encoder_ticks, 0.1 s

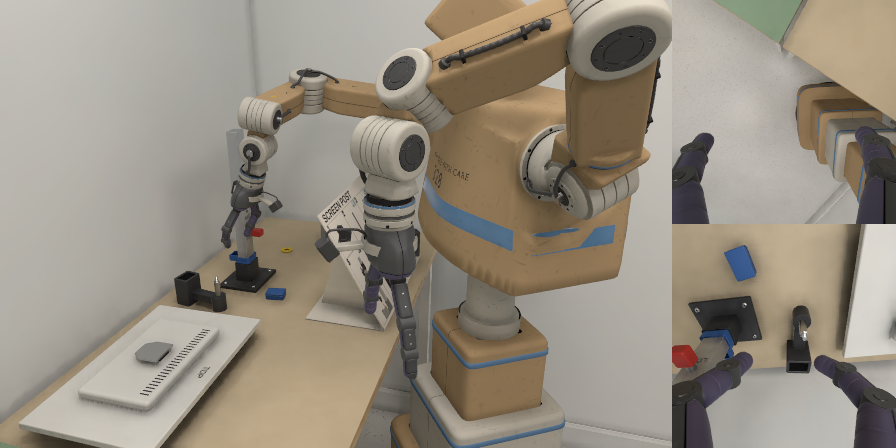R joints 103 32 -105 90 -85 -9 100, 485 -328 947, 25 -23 -94, 68 74 0, 56, tips 0 -37 146, 0 36 147. L joints -24 146 26 115 -54 38 -116, 351 349 1065, 0 0 -100, 0 -100 0, 126, tips 0 75 146, 0 -74 147. Torso joints 503. Base. Camera 558 925 1447, -23 -91 -36, -97 25 -3
3222,2412,855,3074,1081,1940,3188,56,0,-37,146,0,36,147,1780,3713,2344,3358,1434,2481,727,126,0,75,146,0,-74,147,503,0,0,2048

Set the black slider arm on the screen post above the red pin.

3226,2409,844,3072,1088,1945,3188,54,0,-34,146,0,34,147,1779,3713,2344,3358,1435,2481,727,126,0,75,146,0,-74,147,502,0,0,2048
